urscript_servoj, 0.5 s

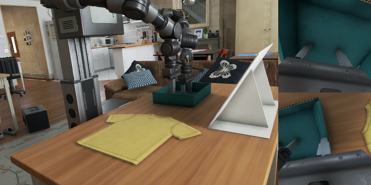R joints 80 -7 -118 73 -62 -3 -3, 483 7 71, 1 -1 -100, -9 -100 1, 0. L joints 72 19 -113 80 -59 -12 -35, 499 177 15, 1 0 -100, -9 -100 0, 80. Torso joints 835. Base. Camera 862 -961 338, -49 84 -24, 87 49 -8
servoj([1.3878, -0.1144, -2.0545, 1.2791, -1.0844, -0.0509, -0.0542]) # right
rq_move(255) # right
servoj([1.2507, 0.3329, -1.9662, 1.3927, -1.0234, -0.2160, -0.6042]) # left
rq_move(69) # left
set_torso([0.835])
set_base([0.000, 0.000, 0.0000])

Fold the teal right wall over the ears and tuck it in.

servoj([1.4114, -0.0102, -2.0388, 1.4058, -0.9730, -0.0712, -0.0567]) # right
rq_move(153) # right
servoj([1.2322, 0.3243, -1.9748, 1.3605, -1.0065, -0.2102, -0.6233]) # left
set_torso([0.834])
set_base([0.000, 0.000, -0.0001])
